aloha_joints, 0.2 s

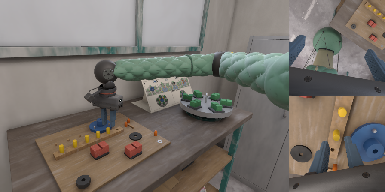R joints 81 70 -86 118 85 -88 -48, 660 -396 71, 0 0 -100, 99 10 0, 29. L joints 118 25 -80 99 -61 107 -100, 637 -25 532, 0 0 -100, 0 -100 0, 110. Torso joints 639. Camera 272 71 401, 42 -84 -33, -89 -45 4
[2.065, 0.440, -1.389, 1.720, -1.057, 1.863, -1.744, 1.00, 1.422, 1.220, -1.501, 2.055, 1.488, -1.530, -0.840, 0.26, 0.639]

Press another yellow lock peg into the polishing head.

[2.064, 0.441, -1.390, 1.718, -1.058, 1.863, -1.746, 1.00, 1.422, 1.220, -1.500, 2.055, 1.488, -1.530, -0.841, 0.26, 0.639]
